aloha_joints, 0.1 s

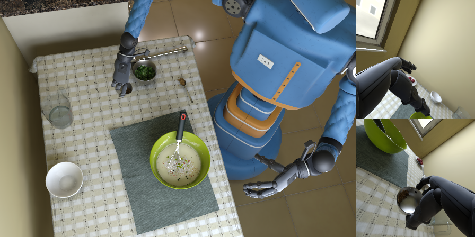R joints 14 87 -47 95 109 -7 -48, 447 -530 134, 26 -15 -95, 86 48 16, 39, tips 17 7 120, 27 81 115, 6 45 63, -14 43 56. L joints 39 14 -6 113 48 -71 58, 574 108 460, 20 -90 -38, -98 -16 -13, 96, tips 17 13 122, 29 -106 124, 6 -107 125, -18 -107 121. Torso joints 420. Camera 1016 -4 1658, -36 -14 -92, -54 84 8
[0.681, 0.250, -0.112, 1.977, 0.839, -1.231, 1.016, 1.00, 0.017, 0.013, 0.122, 0.029, -0.106, 0.124, 0.006, -0.107, 0.125, -0.018, -0.107, 0.121, 0.248, 1.525, -0.813, 1.663, 1.897, -0.125, -0.844, 0.41, 0.017, 0.007, 0.120, 0.027, 0.081, 0.115, 0.006, 0.045, 0.063, -0.014, 0.043, 0.056, 0.420]

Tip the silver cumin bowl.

[0.684, 0.250, -0.112, 1.977, 0.839, -1.233, 1.018, 1.00, 0.017, 0.013, 0.122, 0.029, -0.106, 0.124, 0.006, -0.107, 0.125, -0.018, -0.107, 0.121, 0.199, 1.445, -0.673, 1.554, 1.742, -0.229, -0.596, 0.25, 0.019, 0.018, 0.119, 0.026, 0.072, 0.113, 0.006, 0.045, 0.063, -0.013, 0.043, 0.056, 0.418]
